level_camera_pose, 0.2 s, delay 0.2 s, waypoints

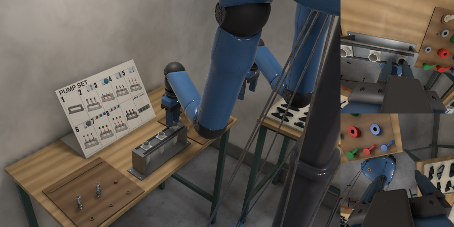R 364 729 1282, 0 100 0, 65 0 76, 94. L 29 762 1094, 0 100 0, 66 0 75, 30. Base. Camera 1710, 1 55 83, 100 -2 0
R591682571500600500565500576094 L507690523500600500566500575030 B500500500

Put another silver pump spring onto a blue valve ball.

L495690510499600500566500576030
